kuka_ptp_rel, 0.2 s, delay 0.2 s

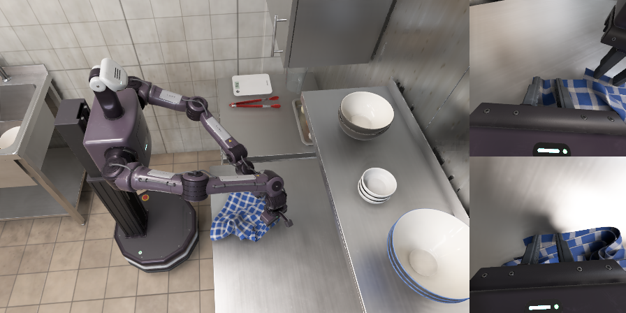R joints 99 22 -129 39 -72 31 -16, 651 -334 864, 2 -3 -100, -82 -58 0, 27. L joints 76 -10 -97 46 -23 -21 -82, 691 -222 867, 67 -46 -58, -57 -82 0, 25. Torso joints 669. Camera 463 -913 2172, 3 59 -81, 100 -8 -2

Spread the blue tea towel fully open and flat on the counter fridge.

R: GRIP(21.9)
L: PTP_REL {A1 0.01, A2 0.04, A3 0.00, A4 0.06, A5 0.00, A6 -0.02, A7 0.01}
L: GRIP(20.4)
